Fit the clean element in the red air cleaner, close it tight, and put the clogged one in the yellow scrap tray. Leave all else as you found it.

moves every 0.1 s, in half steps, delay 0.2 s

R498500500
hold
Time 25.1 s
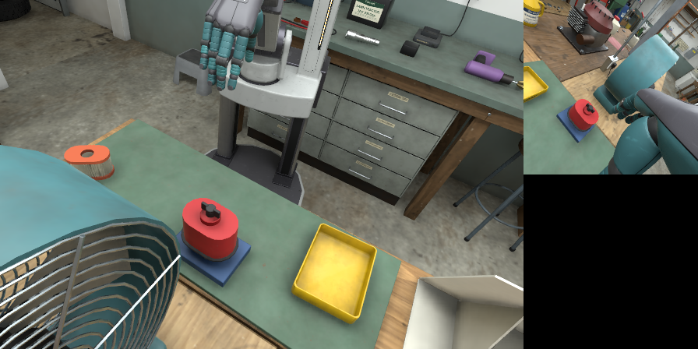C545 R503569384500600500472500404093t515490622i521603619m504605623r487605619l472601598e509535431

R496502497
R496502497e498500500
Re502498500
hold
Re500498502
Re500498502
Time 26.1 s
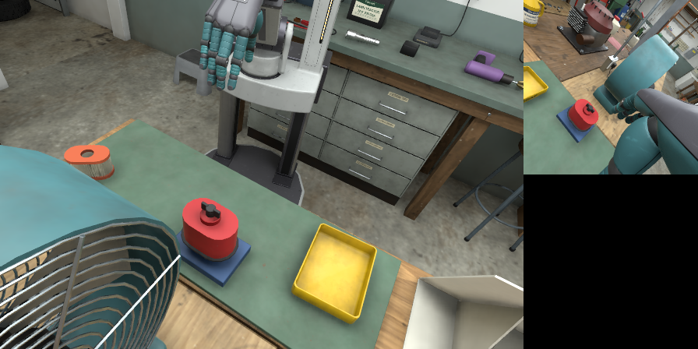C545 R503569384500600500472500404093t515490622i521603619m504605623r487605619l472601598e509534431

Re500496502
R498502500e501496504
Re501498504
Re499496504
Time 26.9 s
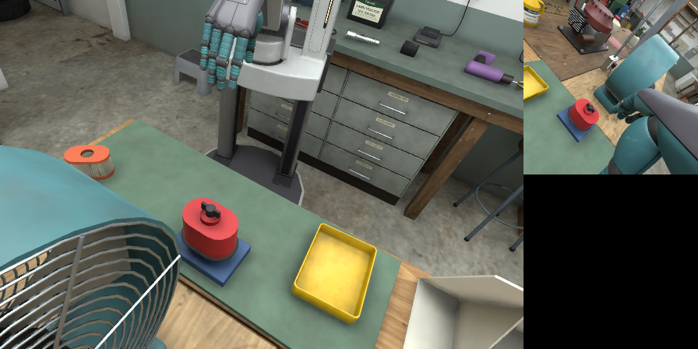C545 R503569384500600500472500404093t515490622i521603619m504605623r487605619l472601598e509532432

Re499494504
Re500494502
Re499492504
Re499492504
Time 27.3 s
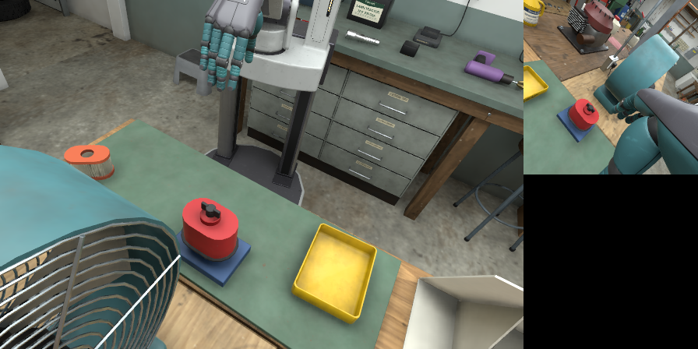C545 R503569384500600500472500404093t515490622i521603619m504605623r487605619l472601598e509531433

R498498498e500492502
Re500492502
Re500494502
Re500496502
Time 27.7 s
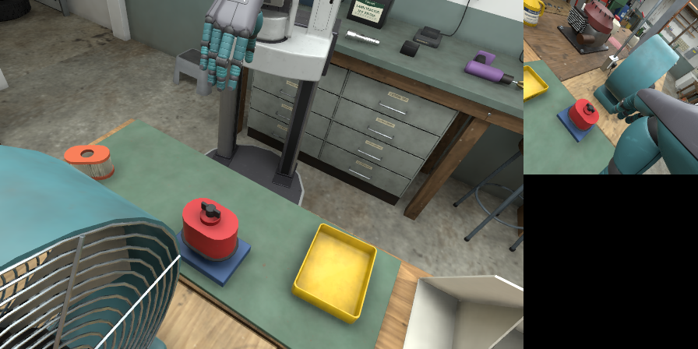C545 R503569384500600500472500404093t515490622i521603619m504605623r487605619l472601598e510529434

Re500496502
Re498496502
Re500496502
R496498499
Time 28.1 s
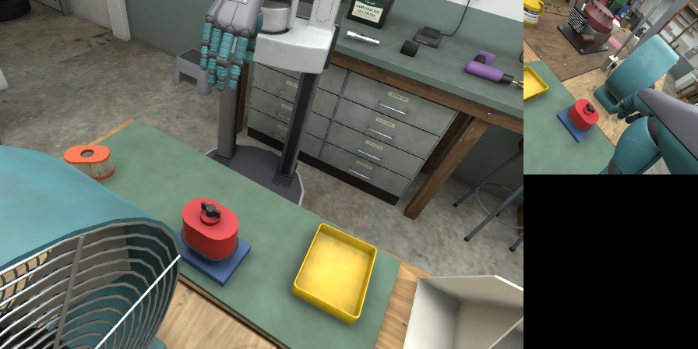C545 R503569384500600500472500404093t515490622i521603619m504605623r487605619l472601598e510529434

hold
hold
hold
hold
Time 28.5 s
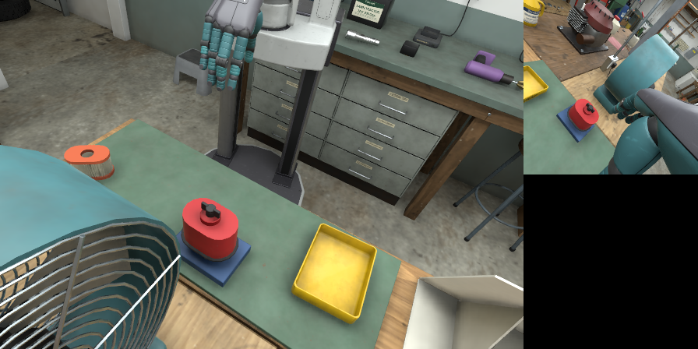C545 R503569384500600500472500404093t515490622i521603619m504605623r487605619l472601598e510528434

hold
Ri501500500r500493502l500499501
Ri502500500m501500500r500469502l501484506
Rm502500500r502439484l505455503
Rm502500500r503436461l508439485
Ri501500500r501457457l508450470
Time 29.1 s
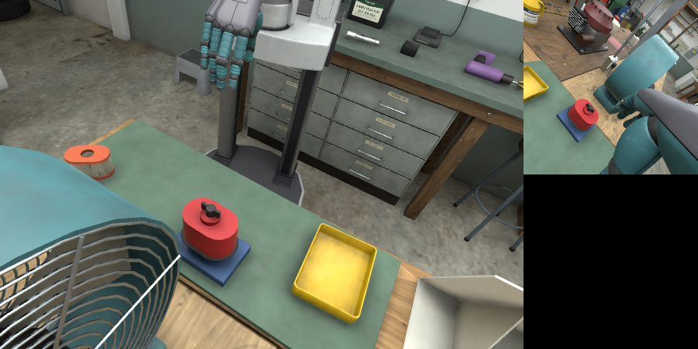C545 R503569384500600500472500404093t515490622i523603619m504605623r488587623l472593603e510528434

Rr501486474
Rr502497490l503491483
Rr501499497l502497492
R497504493t500504500i500497501m500497500r500499497l502498495
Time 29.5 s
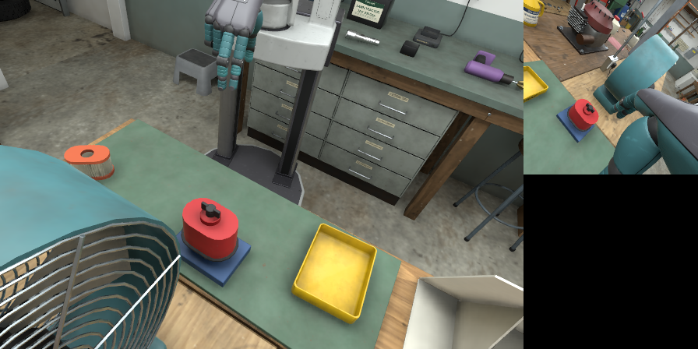C545 R503569384500600500472500404093t515490622i524603619m506605623r491532581l480534576e510528434

R494508483500502500500t500507500i500494502m500493500
R493516469500506500500t500510500i500491503m500490500r500500499
R490524458500508500500t500511500i500492502m500489500
R490532448500508500500t500511500i500491502m500489500
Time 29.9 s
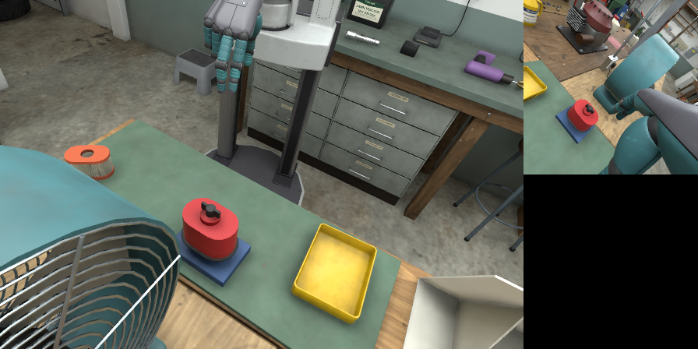C545 R502570380500600500470500404087t515497622i524598621m506599623r491531578l481532571e510529431

R489536442500508500500t500511500i500491501m500489500
R489538438500510500500t500510500i500491501m500489500
R488536435498510500500t500508500m500495500
R488536435498510500500i500494500m500495500
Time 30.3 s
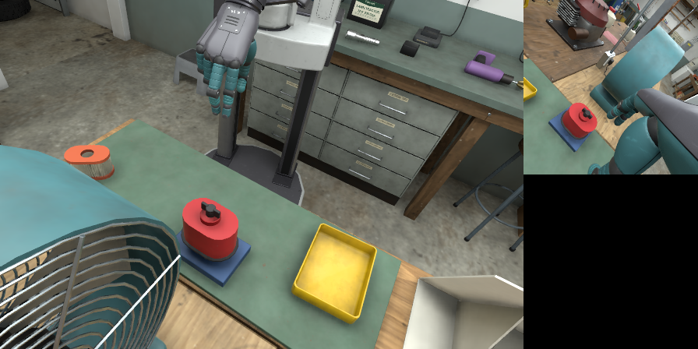C545 R501578369500600500464500407061t515510622i524586623m506585623r491531578l481532571e509535420

R487536437500510500500t500503500
R487538437500510500500t500498500
R486540435498510500500t500500499
R487546437498510500500i500498500m500498500r500500499
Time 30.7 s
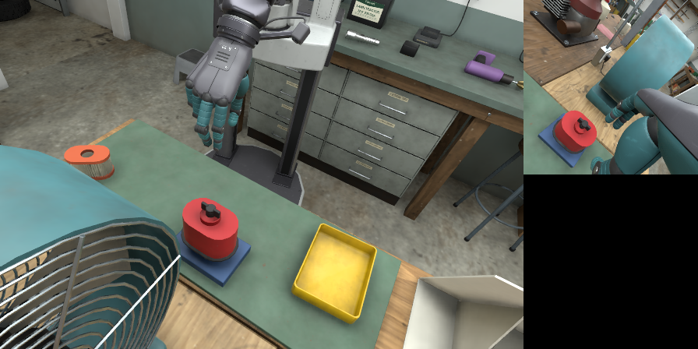C545 R498585356500600501458501409051t515514622i524581623m506581623r491531578l481532571e509540406

R490550446498510500500t500508499i500495500m500495499r500499497l501500497
R492552456500510502500t500501500i500499500m501500500r500500499l501501500
R495554469500508502500t500503500i500498500m500499499l501500500
R495548479498506500500t500497501i500503500m500503500r500500501
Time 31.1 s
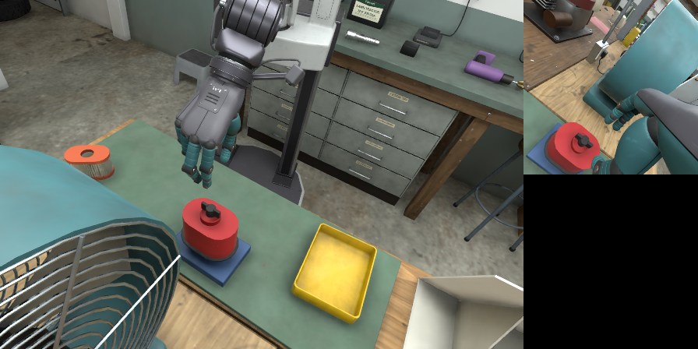C545 R496596344500600500451500413044t515518621i524577623m506577623r491531577l481532569e509549395

R496540489498504500500i500502500
R495524495
R496510497
R498502500
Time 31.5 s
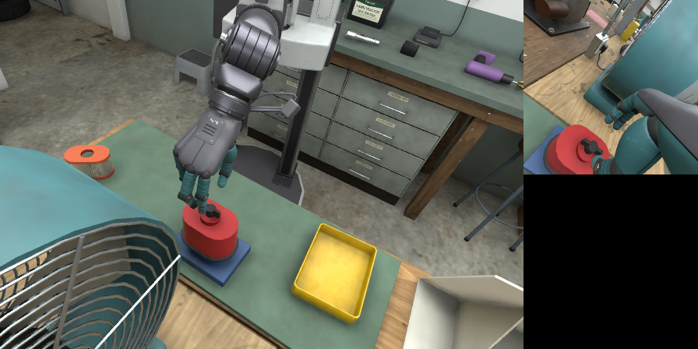C545 R496604341500600500449500414049t515515622i524580623m506580622r491531578l482532570e509556392

hold
hold
R498506500
R500512500
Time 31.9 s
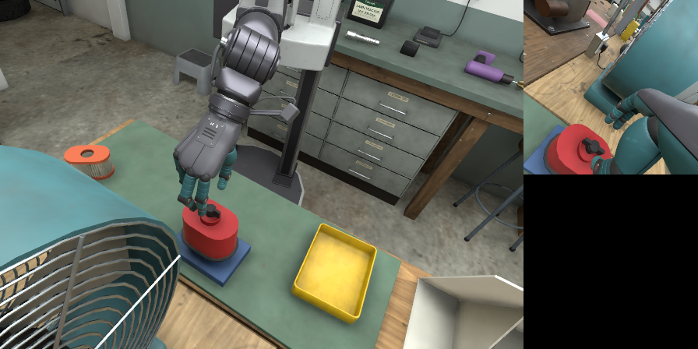C545 R496604341500600500449500414050t515515622i524580623m506580623r491531578l482532570e509556392

R500522502
R499528504
R499532504
R500530502
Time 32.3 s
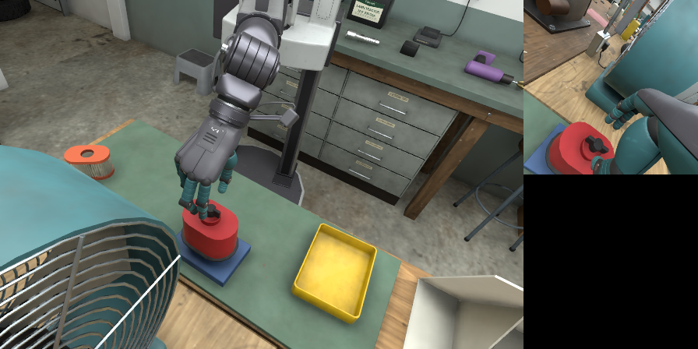C545 R496609342500600500449500414050t515515622i524580623m506580623r491531578l482532570e509560392

R500524502
R500518502
R500510500
hold
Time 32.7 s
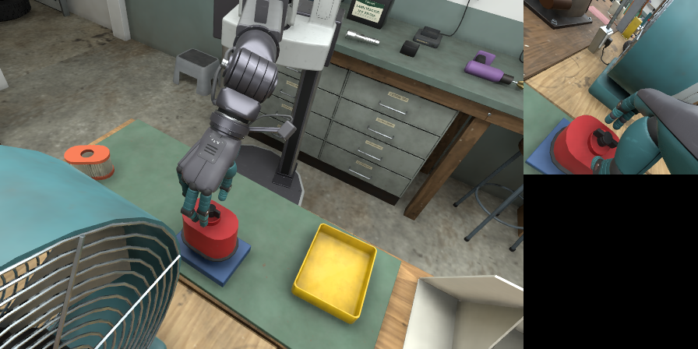C545 R497614342500600500449500414050t515515622i524580623m506580623r491531578l482532570e510564393

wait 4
R496498499
hold
R496500499
hold
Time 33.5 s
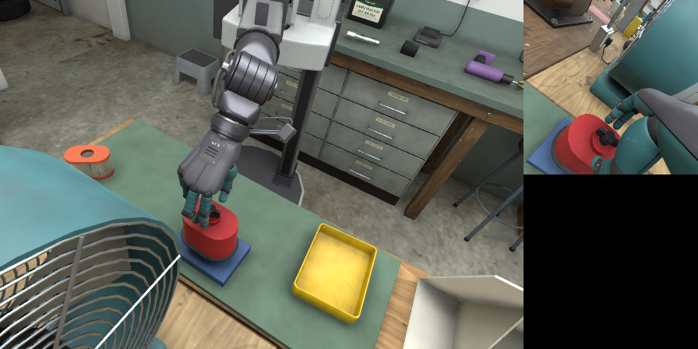C545 R497614342500600500449500414050t515515622i524580623m506580623r491531578l482532570e510564393

hold
Rt500502500i500498500m500499500
Rt500505500i500495500m500496500
Ri500495500
Ri500495500m500496500
Ri500495500m500496500
Ri500495500m500496501
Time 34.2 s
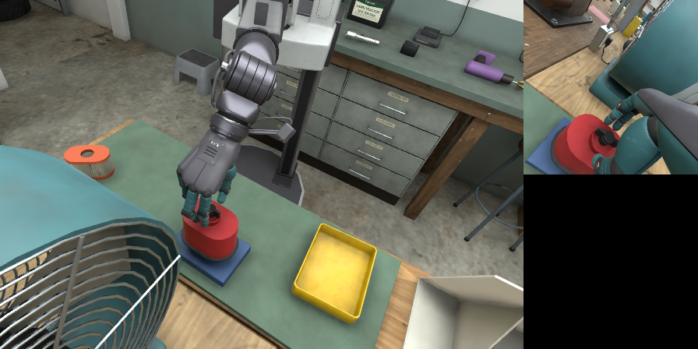C545 R496614342500600500449500414041t515519622i524575623m506577622r491531578l482532570e509565393

Rt500504500i500495500m500496500
Rt500505500i500495500m500495500
Rt500505500i500495500m500495500
Rt500505500i500495500m500495500
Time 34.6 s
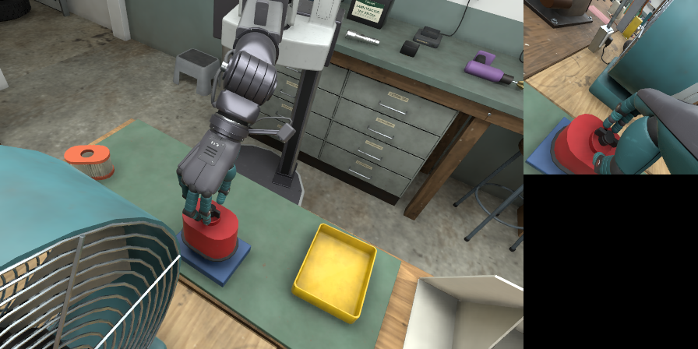C545 R496614342500600500449500414036t515521622i524570623m506573623r491531578l482532570e509565393

Rt500505500i500495500m500495500
Rt499505499i500494499m500495500
Rt499505500i500495499m500495500
Rt500505500i500499500m500495500
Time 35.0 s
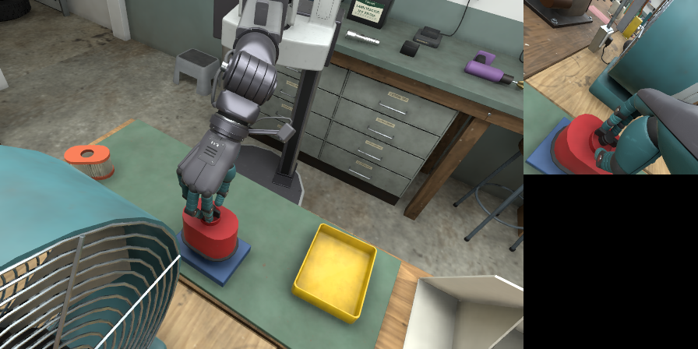C545 R496614342500600500449500414022t516528622i524563623m506566623r491531578l482532570e509565393

Rt500504500i500502500m500495500
Rt500505500m500495500
Rt500505500m501500500
Rt500502500m500500499
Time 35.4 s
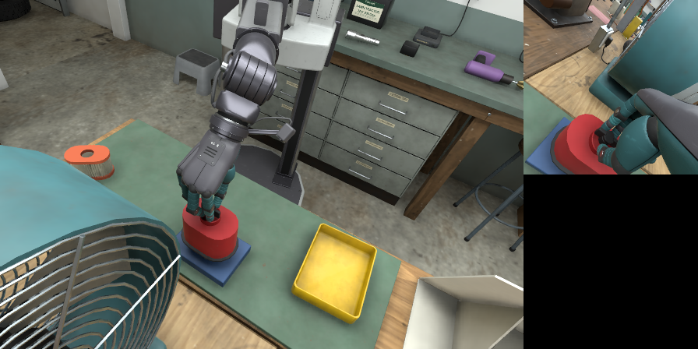C545 R496614342500600500449500414014t515533622i524563623m506561623r491531578l482532570e509565393

Rt502515494i499491498m500490496r500500498l501500499
Rt504528485i497483495m499482491r500499496l501500497
Rt503525488i498485496m499483493l502499496
Rt503525487m498484492r500499496l502500496
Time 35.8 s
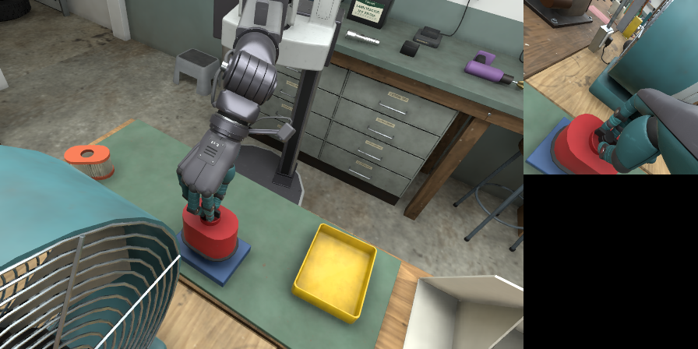C545 R496614342500600500449500414009t515536622i524561623m507560623r491531576l482532569e509565393

Rt505529485i497485495m497482491r500499496l502500496
Rt506533481i496484494m498482490r500499496l501500496
Rt507536478i496481493m497480489r500499496l501499496
Rt507537477i496480493r500499496l501499496
Rt507533480i497480493m501484492r500499496l501500496
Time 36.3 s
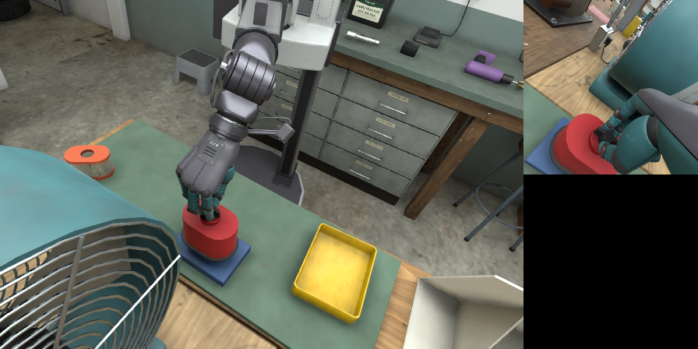C545 R496614342500600500449500414006t514537621i523561622m504556622r492529571l483531562e509565393

Rt506536477i497478492m499483490r500499496
R500498498500496500500i498477491r500499496l500500498
R498498498500490500500i496477492r500500496l500500498
R496498499500480498500m501484491
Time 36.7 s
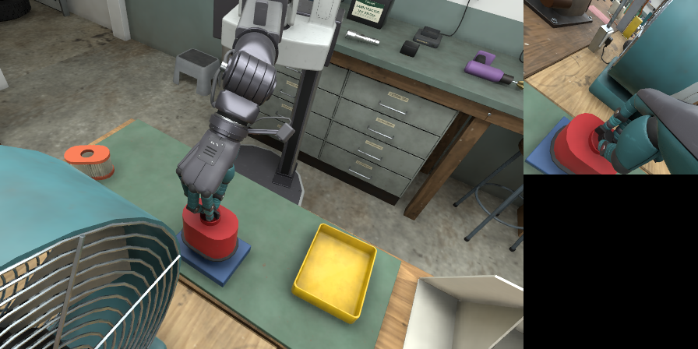C545 R496614342500600500449500414006t516537621i525561623m504556622r492528568l484531558e509565393

R494498499500476498500
R494496499500474500500t503535478i502474491m501487493r500501498
R496496499500472500500
R498498498500472500500t498535478m500491495
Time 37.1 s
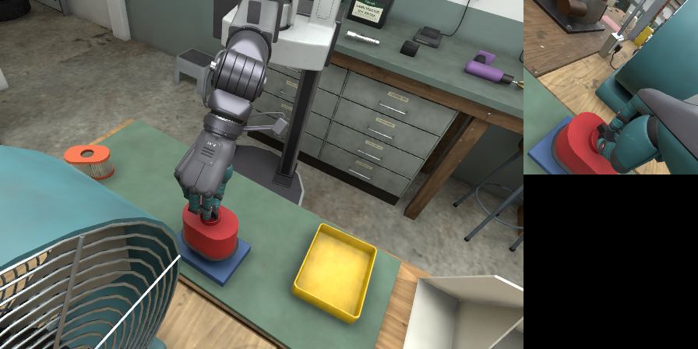C545 R496614342500600500464500407005t520537621i519562623m506552620r492528565l483531556e505565394

R501498496500472500500t498536477i494478492m498490494
R500498498500472500500t497536477i492481493
R500496498500472498500
R498496498500474498500i495478492
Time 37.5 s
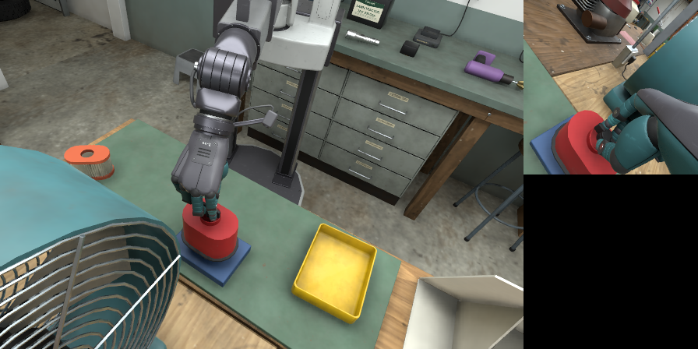C545 R496614342499600500484500401005t519537621i525561623m506553621r492529564l483531556e500565395

R498496498500474500500t499535478i497476491
R498496498500472500500
R498496498500472500500t498535478i501473490m500491495
R496496497500478498500
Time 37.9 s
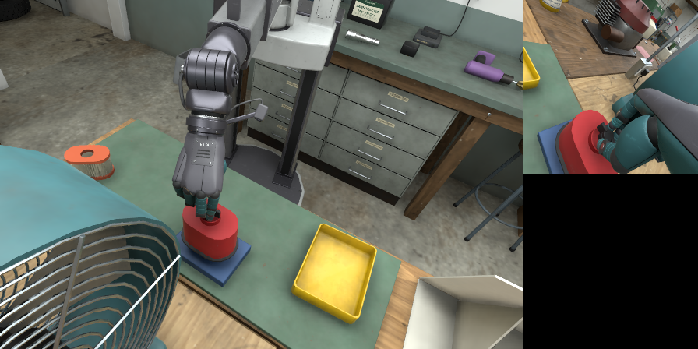C545 R496614342500600500503500400004t519538621i516562622m505552620r492529564l483531556e496565394

R498496498500484498500t497535478m500493496
R498498500t496533480i497478492m500492496r499500498
Rt497534479i496480493
R498498500500500500500t499535478i496479492m500489494
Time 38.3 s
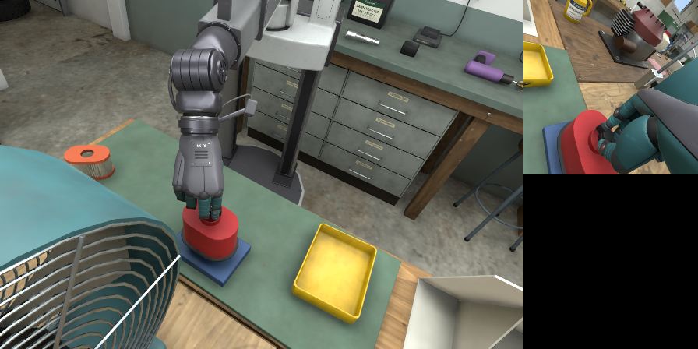C545 R496614342500600500515500401005t517537621i525561623m505554621r492529564l483531556e493565393

Ri496478492
R498498498500498500500t500531482i494484495m500488495r500500498
R496498499500492500500t501523488i494491497m501490496l500500499
R496498499500486500500t503518492i495493498m501493497
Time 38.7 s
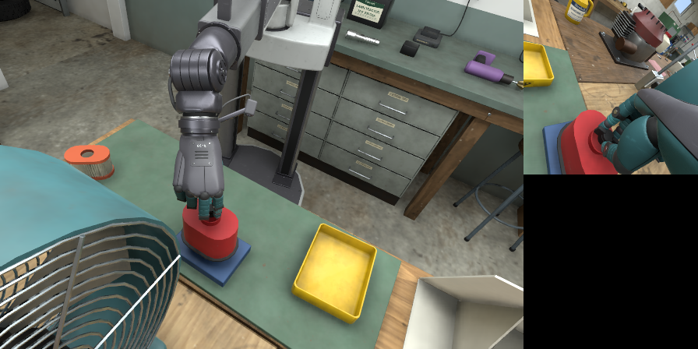C545 R496614342500600500515500401003t510539620i528558622m505556622r492529564l483531556e493565393

R496498499500476500500t504519491i496491497m500492496l501500501
R496498497502470498500t504521490i496489496
R496498497502466498500i496486496
R496498497500464500500t503521490i496487496m501493497
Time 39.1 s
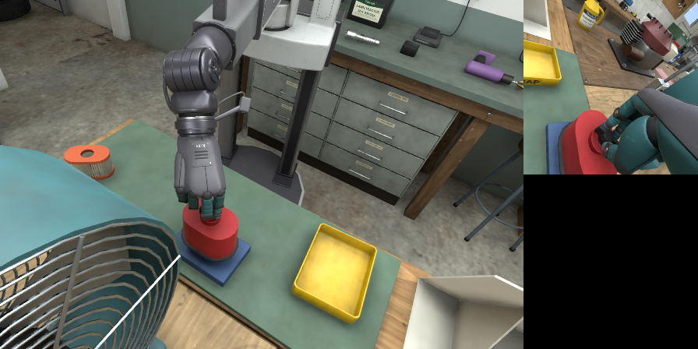C545 R496614342500600500531500405005t511538620i526560622m505556622r492529563l483531555e489565392

R496496497500464500500t503520491m501494498
R496496497500466500500
R496496497500466500500
R498498500500464500500t503520491m500495498
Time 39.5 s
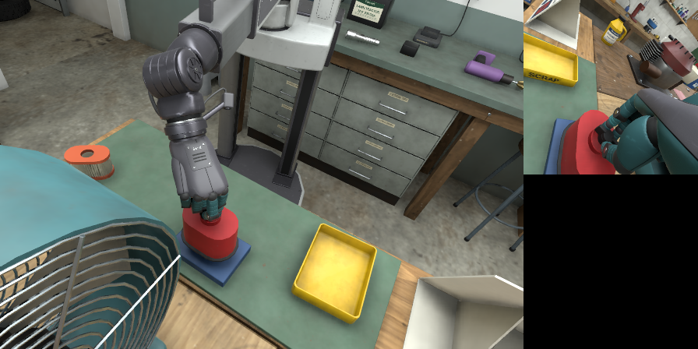C545 R496614342500600500553500415006t512537621i525560622m506556622r492529563l483531556e484564387

R498498500502464498500
R498496500502466498500t504520491
R498496500500466500500t503518492i497488496m500497498
R498496500500464500500t503516494i497489497m500498499r500500499
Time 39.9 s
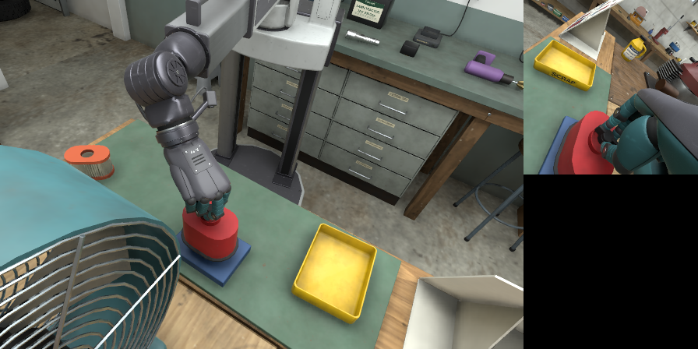C545 R496614341500600500573500431006t513537621i525560622m506556622r492529563l483531556e479564382

R498496500500464500500t502513494i497490497m500499499
R498496500500466500500t503513495
R498496500500466500500t502516493i497488497m501498499
R498496500502466500500t502514494i497489497
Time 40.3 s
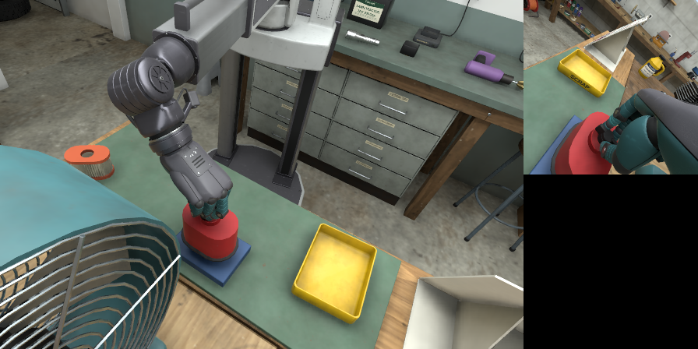C545 R496614341500600499586500449006t514537621i525561623m505556622r492529563l483531556e477564377

R498496500502472500500
R498496500500480498500t502513495m500499500
R498496502500490498500
hold
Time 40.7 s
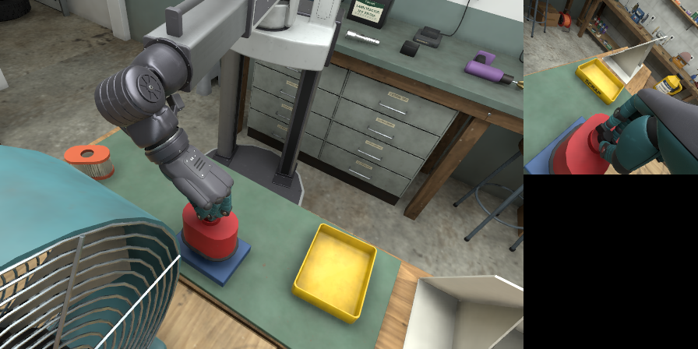C545 R496614341500600500595500469007t515537621i525561623m506556622r492529563l483531556e475564371

Rt501515494m500498499
Rt501517492i497487496m500497498
Rt501514494i498490497l500500501
Rt500505498i499496499m500499500r500500499
Rt500499500i500499500m500500501r501500500l501500500
Rt500498500i499500500m500501500r500500501l501500500
Rm500502500r499500500
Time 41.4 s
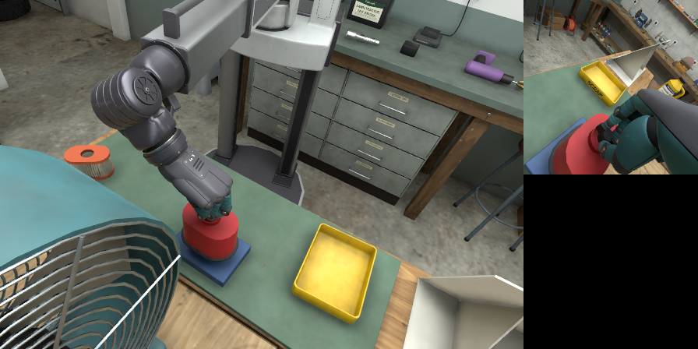C545 R495614341500600500596500472008t515537621i525563623m505557622r492529563l483530556e474564369

R500498502t500499500i499500500r499500500
Rt500497500i500502500m500504500
Rt500493500i500507500m501509500r500500503l500500505
Rt500490501i500510500m501514500r500499505
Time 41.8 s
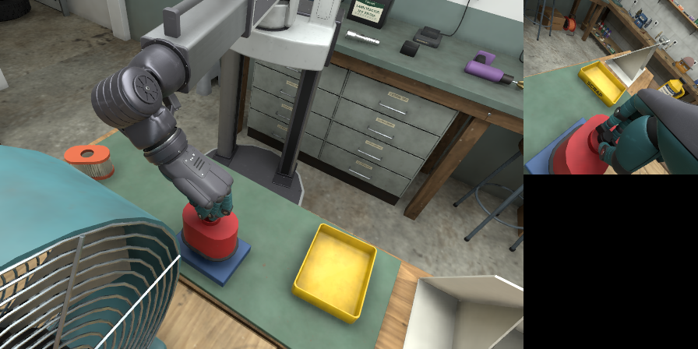C545 R496614341500600500596500472013t515534621i524564623m505559623r492528564l483530556e475564369

Rt500488501i500510500m501514500r499501509l500501510
Rt500488501i500509499m500511500r499501506l500501506
Rt500488500i500509499m500510500
Rt500491500i499507500m500508500r500501503l500500502
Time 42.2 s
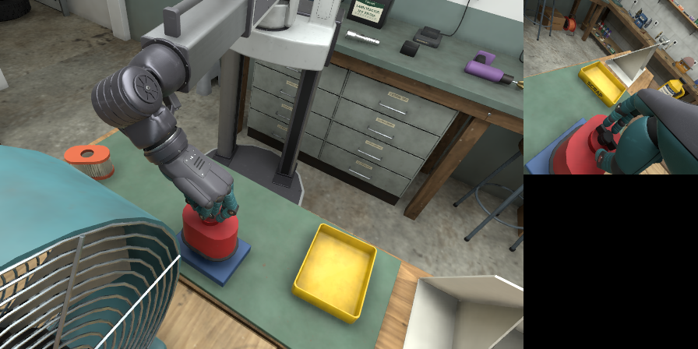C545 R496614341500600500596500472039t515522622i524576623m506575623r492529572l483531564e475564370

Rm500505500r500501503l500501502
Rr500501503l500501502
Rr500502503l500501505
Rr500501502
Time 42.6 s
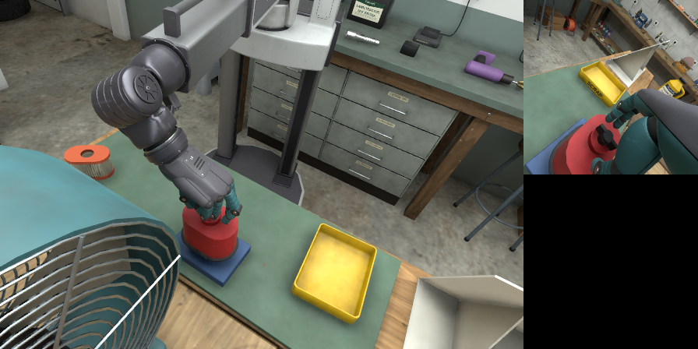C545 R496614341500600500596500472054t515513622i523583623m506582623r492530576l482532566e475564370

R500500502500510500500
R500500502500524500500
R500500502500544500500
R498500502500560500500
R500500502500566500500
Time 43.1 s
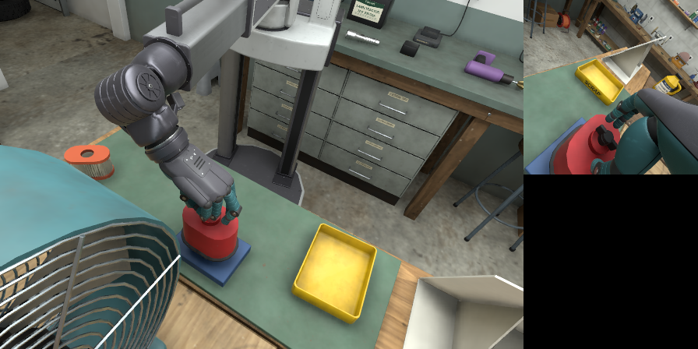C545 R496614341500600500592500461055t515513622i523583623m506582623r492531578l482532570e476564374

R500498502500568502500
R498500500500568502500
R498500500498568500500
R498500500498568500500
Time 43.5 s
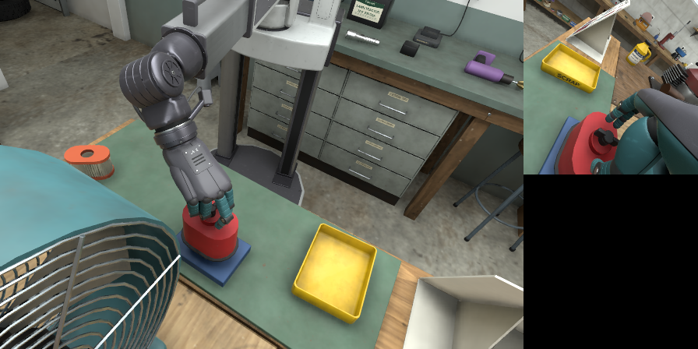C545 R496614342500600501564501423055t515513622i523583623m506582623r492531578l482532570e483564386

R500498502498568502500
R498498502500568502500
R498498500500568502500
R498500498500568502500
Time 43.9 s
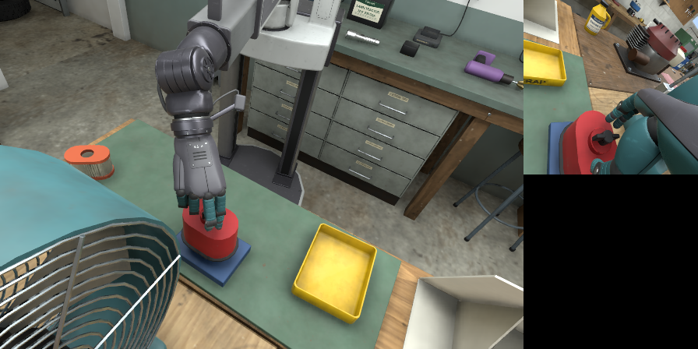C545 R496614342500600500520500402055t515513622i523583623m506582623r492531578l482532570e493564393

R500500500500568502500
R498500500500568502500
R498500498500568502500
R498500498500568500500
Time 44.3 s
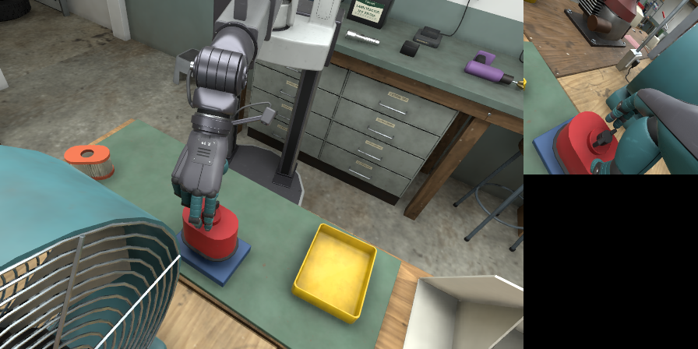C545 R496614342500600500471500404055t515513622i523583623m506582623r492531578l482532570e504564394

R498498498500570500500
R498498500500570502500
R500500498502568502500
R498502498502568502500
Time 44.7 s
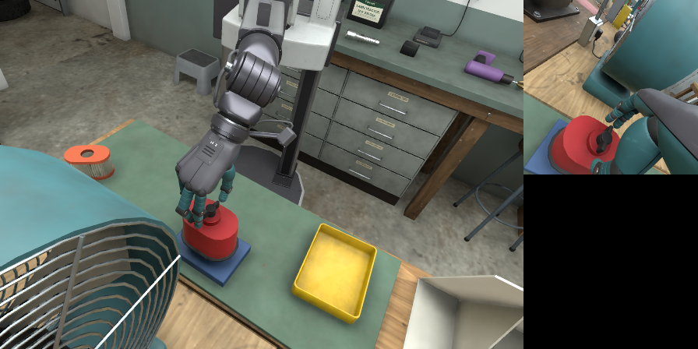C545 R496614342501600500429500429055t515513622i523583623m506582623r492531578l482532570e514564388

R498502498502568502500
R498500500502568500500
R498500500502568500500
R498498500502570500500
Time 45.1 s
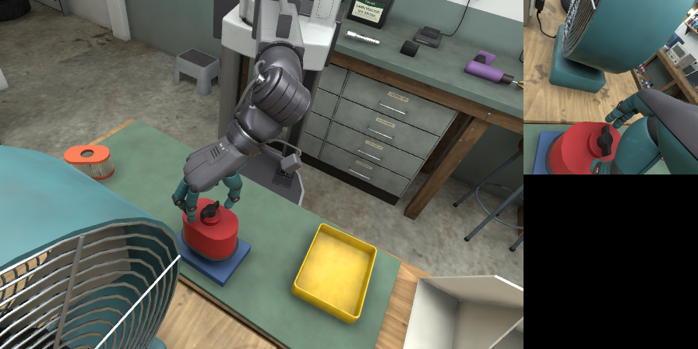C545 R496614342500600500404500471055t515513622i523583623m506582623r492531578l482532570e521564377

R498498500502568500500
R498498498502556500500
R498500500502542500500
R498500500502530500500
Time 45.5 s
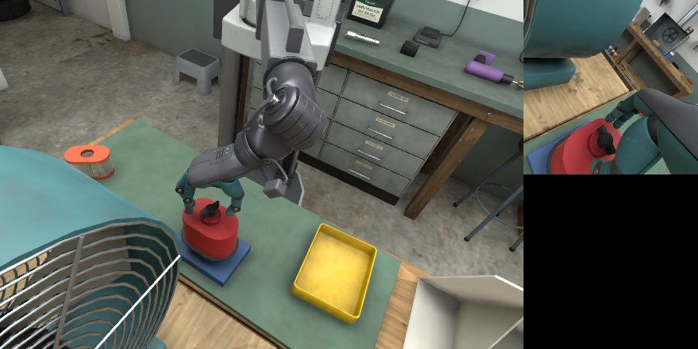C545 R496614342500600499402500518055t515513622i523583623m506582623r492531578l482532570e523564364

R498500500500520500500
R498500500500510500500
hold
hold
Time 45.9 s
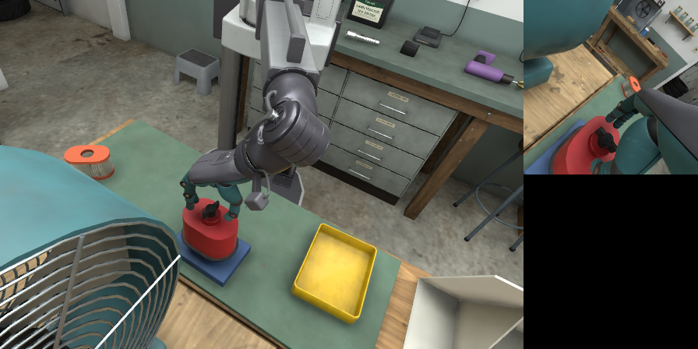C545 R496614342500600499407500537055t515513622i523583623m506582623r492531578l482532570e523564360

R500500500t500504500m500496500
R502500500t500505500i500498500m500495500
Rm500495500
Rm500495500
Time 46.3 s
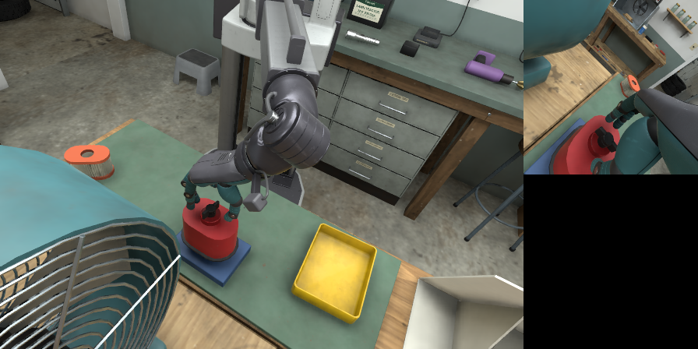C545 R497614342500600500407500538051t515515622i523582623m506580623r492531578l482532570e523564360

Rm500495500
Rt500501500i500499500m500495500
Rt500501500m500495500
Rt500502500m500495500
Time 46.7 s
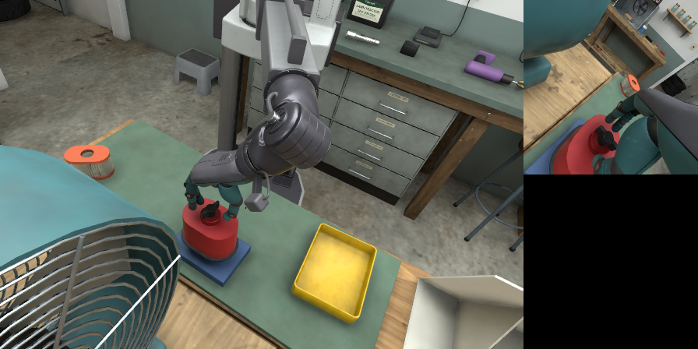C545 R497614342500600500407500537044t515518622i523581623m506573623r492531578l482532570e523564360

Rt500503500i500499500m500495500
Rt500504500m500495500
Rt500505500i500504500m500495500
Rt500505500m500495500
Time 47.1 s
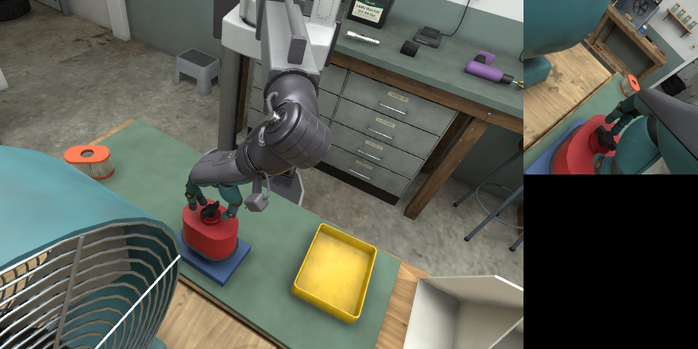C545 R497614342500600500407500537039t515520622i523580623m506568623r492531578l482532570e523564360

R498498500500496500500t500505500m500495500
R498498500500488500500t500505500i500503500m500495500
R496498499500478500500t500505500i500503500m500495500
R496500499500468500500t500505500i500503500m500495500
